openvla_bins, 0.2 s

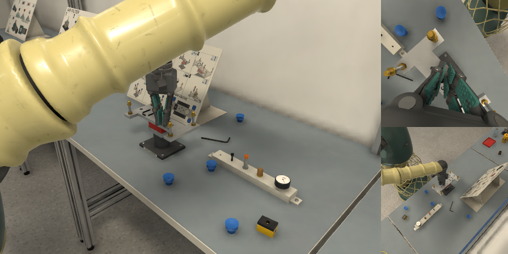R -84 -28 979, -1 91 42, -98 -9 18, 8. Camera 576, -1 -87 -48

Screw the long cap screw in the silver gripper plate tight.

123 127 130 128 198 166 0
